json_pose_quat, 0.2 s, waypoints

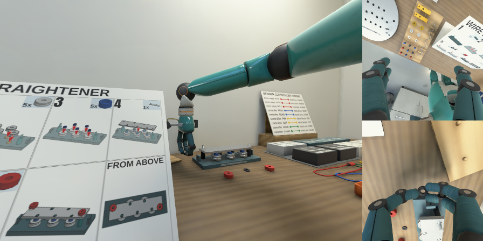R 504 -375 54, 0 -1 -100, 92 -40 1, 11, tips 0 -16 129, 12 13 131, -12 12 131. L 487 284 377, 0 0 -100, 0 -100 0, 126, tips 0 75 145, 12 -74 147, -12 -74 147. Base. Head -41 2. Camera 175 -60 201, 75 -66 -4, -66 -75 0
{"right": {"position": [0.504, -0.375, 0.054], "rotation": [0.005, 0.836, 0.548, -0.003], "gripper": 0.011, "thumb": [0.000, -0.016, 0.129], "index": [0.012, 0.013, 0.131], "middle": [-0.012, 0.012, 0.131]}, "left": {"position": [0.487, 0.284, 0.377], "rotation": [0.000, -1.000, -0.001, 0.000], "gripper": 0.126, "thumb": [0.000, 0.075, 0.145], "index": [0.012, -0.074, 0.147], "middle": [-0.012, -0.074, 0.147]}, "base": [0.000, 0.000, 0.000], "head": [-0.721, 0.037]}

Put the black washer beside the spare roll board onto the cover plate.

{"right": {"position": [0.500, -0.448, 0.081], "rotation": [0.002, 0.836, 0.549, -0.002], "gripper": 0.000, "thumb": [0.000, -0.013, 0.128], "index": [0.012, 0.010, 0.129], "middle": [-0.012, 0.010, 0.130]}, "left": {"position": [0.488, 0.284, 0.377]}, "head": [-0.720, 0.037]}
